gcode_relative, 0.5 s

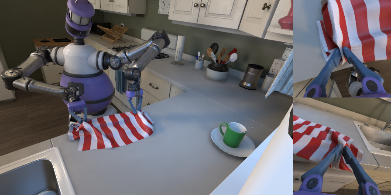R 498 219 958, 72 65 -24, 67 -74 0, 3. L 348 461 953, 25 19 -95, 63 -78 1, 5. Camera 1100 587 1471, -87 -9 -49, -14 99 7

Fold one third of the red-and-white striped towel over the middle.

T1 G91 G1 X-16.8 Y-10.7 Z-11.4 A0.0 B0.0 C0.0 S0.0
T2 G91 G1 X-17.0 Y-11.1 Z-10.9 A0.0 B0.0 C0.0 S5.9
